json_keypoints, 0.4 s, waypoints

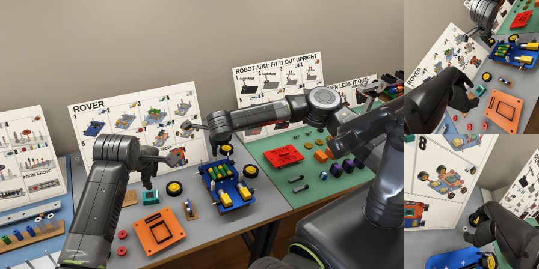R 581 32 62, 0 0 -100, 80 -60 0, 17, tips 16 25 124, 15 69 126, 6 44 74, -10 40 66, -22 39 60. L 444 317 192, 0 0 -100, -80 60 0, 16, tips 15 -25 124, 15 -69 126, 6 -44 74, -10 -40 66, -21 -39 60. Base. Camera -50 439 758, 67 -37 -64, -48 -88 0
{"right": {"points": [581.0, 32.4, 181.5, 566.4, 43.1, 61.5, 595.9, 21.2, 61.5], "thumb": [15.6, 24.6, 124.0], "index": [15.3, 69.1, 125.7], "middle": [6.1, 43.6, 74.2], "ring": [-9.8, 40.1, 65.8], "little": [-21.6, 39.0, 59.7]}, "left": {"points": [444.0, 317.1, 312.3, 429.7, 327.6, 192.3, 458.5, 306.0, 192.4], "thumb": [14.9, -25.1, 124.3], "index": [15.2, -68.7, 125.6], "middle": [6.4, -43.6, 73.8], "ring": [-9.9, -39.8, 65.9], "little": [-21.3, -38.7, 59.6]}, "base": [0.0, 0.0, 0.000]}

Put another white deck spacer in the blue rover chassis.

{"right": {"points": [582.2, 28.8, 149.2, 567.7, 39.6, 29.2, 597.1, 17.8, 29.3], "thumb": [16.0, 25.5, 124.0], "index": [15.2, 68.6, 125.6], "middle": [5.7, 43.8, 74.0], "ring": [-9.8, 39.7, 65.5], "little": [-21.4, 39.0, 59.7]}, "left": {"points": [443.9, 317.2, 312.3, 429.5, 327.7, 192.2, 458.4, 305.9, 192.3], "thumb": [14.9, -24.6, 124.1], "index": [15.2, -68.3, 125.3], "middle": [6.2, -43.7, 73.7], "ring": [-9.9, -39.8, 65.8], "little": [-21.0, -39.2, 59.3]}}
